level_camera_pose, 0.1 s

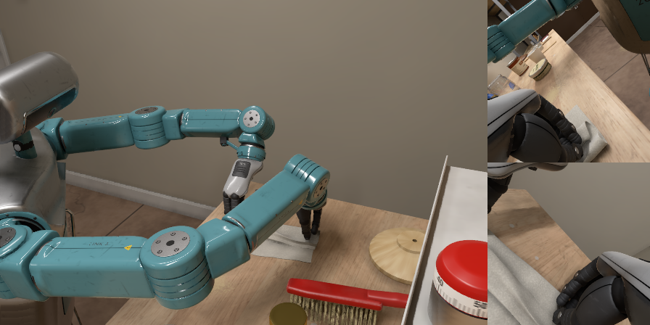R 109 620 816, 0 100 0, 34 0 94, 5, tips 15 37 124, 21 57 125, 4 57 125. L -46 621 871, -3 100 -7, 34 7 94, 0, tips 16 -41 123, 21 -53 124, 4 -54 124. Camera 642, -2 48 88, 100 5 0
R527655454500600500534500594005t500500500i500500500m500500500 L489655468497600493534507594000t500500500i500500500m500500500

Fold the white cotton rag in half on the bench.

L489655468497600493534507594002t499504501i500496501m500498501
